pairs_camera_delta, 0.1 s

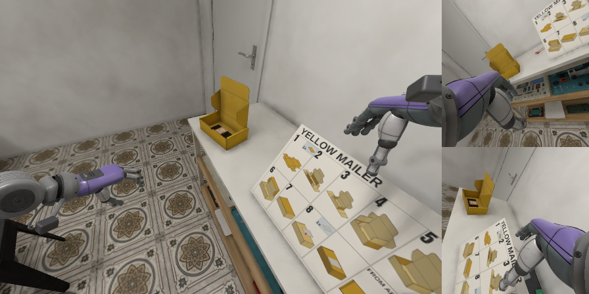R 281 0 335, -2 72 69, 22 -67 71, 96, tips 15 -11 123, 21 105 125, 4 105 126, -13 106 121. L -266 133 489, 17 59 79, -61 69 -39, 56, tips 15 -12 125, 21 -82 125, 4 -83 126, -13 -82 122. Base. Camera 1314, 0 -75 -67

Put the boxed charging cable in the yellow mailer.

R: position x=+53 y=+9 z=-11 rotation rx=-0.8 ry=-1.8 rz=-1.0 thumb thumb_x=+0 thumb_y=+0 thumb_z=+0 index index_x=+0 index_y=-1 index_z=+0 middle middle_x=+0 middle_y=+0 middle_z=+0 ring ring_x=+0 ring_y=+0 ring_z=+0 | L: position x=+0 y=+0 z=+0 rotation rx=+0.0 ry=-0.1 rz=+0.1 grip=+1 thumb thumb_x=+0 thumb_y=-1 thumb_z=+0 index index_x=+0 index_y=+0 index_z=+0 middle middle_x=+0 middle_y=+0 middle_z=+0 ring ring_x=+0 ring_y=+0 ring_z=+0 | base forward=+0 left=+0 turn_left=+0.0
